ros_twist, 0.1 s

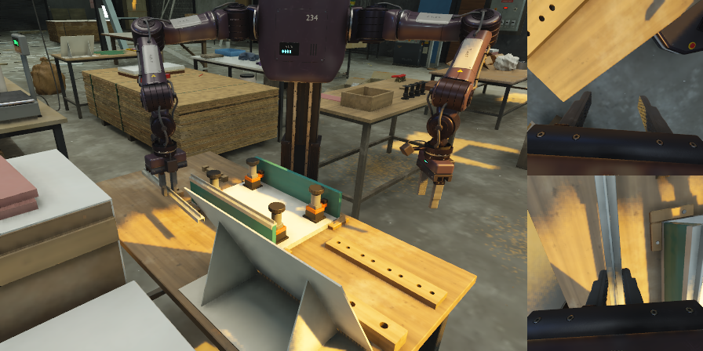R 464 -341 115, 1 -1 -100, -76 65 -1, 20. L 411 403 153, 0 0 -100, -98 -22 0, 68. Base. Camera 1382 137 625, -89 -18 -42, -20 98 1

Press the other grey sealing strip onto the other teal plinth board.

right_twist: {linear: {x: -0.172, y: 0.128, z: 0.121}, angular: {x: 0.00, y: 0.00, z: 0.00}}
right_gripper: {position: 0.000}
left_twist: {linear: {x: 0.000, y: 0.000, z: 0.000}, angular: {x: 0.00, y: 0.00, z: 0.00}}
left_gripper: {position: 0.068}
cmd_vel: {linear: {x: 0.000, y: 0.000}, angular: {z: 0.00}}
